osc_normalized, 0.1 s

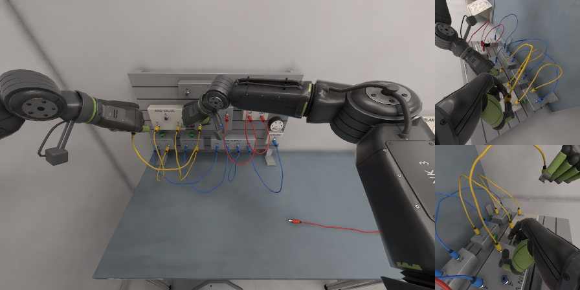R 593 76 1136, 67 -10 -74, -4 99 -16, 13, tips 17 27 107, 17 67 108, 6 44 74, -10 40 66, -21 39 59. L 489 260 1184, 67 27 -70, -20 96 17, 3, tips 17 -34 106, 19 -58 108, 7 -45 64, -10 -43 56, -22 -42 51. Base. Head 0 40. Camera 109 3 1444, 76 0 -65, 0 -100 0

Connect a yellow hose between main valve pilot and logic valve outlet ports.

[-0.071, -0.027, 0.039, 0.005, -0.016, -0.044, 0.72, 0.000, 0.000, 0.000, 0.000, 0.000, 0.000, 0.000, 0.000, 0.000, 0.000, 0.000, 0.000, 0.000, 0.000, 0.000, 0.026, -0.010, -0.018, 0.000, -0.001, -0.013, 1.00, 0.000, 0.000, 0.000, 0.000, 0.000, 0.000, 0.000, 0.000, 0.000, 0.000, 0.000, 0.000, 0.000, 0.000, 0.000, 0.000, 0.000, 0.000, 0.000, 0.000]
